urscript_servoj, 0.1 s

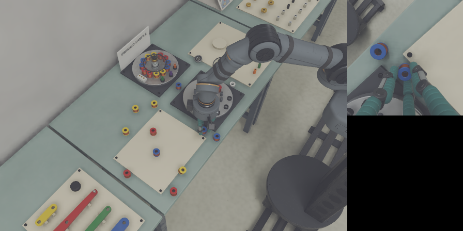R joints -34 -4 63 87 -9 36 29, 514 349 877, -1 0 -100, 0 100 0, 27. Torso joints 878. Base. Camera 177 955 2035, 35 -42 -84, -79 -61 -2
servoj([-0.5972, -0.0783, 1.0947, 1.5199, -0.1503, 0.6224, 0.5049])
rq_move(201)
set_torso([0.878])
set_base([0.000, 0.000, 0.0000])

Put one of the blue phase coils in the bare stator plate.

servoj([-0.5966, -0.0789, 1.0863, 1.5258, -0.1505, 0.6242, 0.5039])
rq_move(220)
